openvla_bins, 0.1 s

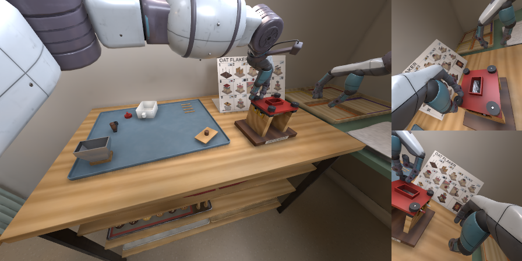R 530 -130 534, -6 71 70, -22 -69 69, 45, tips 22 25 153, 29 90 155, 6 91 154. L 259 -151 553, 0 78 63, -58 51 -63, 0, tips 6 -44 154, 38 -71 156, 9 -56 86. Camera 397, 0 -78 -62

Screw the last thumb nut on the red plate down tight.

128 128 128 128 128 128 97 128 128 128 128 128 128 128 128 128 128 128 128 128 128 128 0 128 128 128 129 127 128 128 128 128
